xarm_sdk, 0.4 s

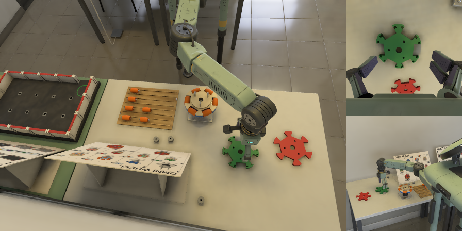R 840 257 60, -2 0 -100, -100 -10 2, 120. Base. Camera 1153 135 838, -45 -18 -88, -17 98 -12
arm.set_servo_cartesian([840.5, 257.5, 59.9, 179.1, 0.1, -84.4])
arm.set_gripper_position(847)
base.move(0.0, 0.0, 0.0)

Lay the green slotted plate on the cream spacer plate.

arm.set_servo_cartesian([846.4, 259.9, 20.7, 180.0, 0.2, -85.9])
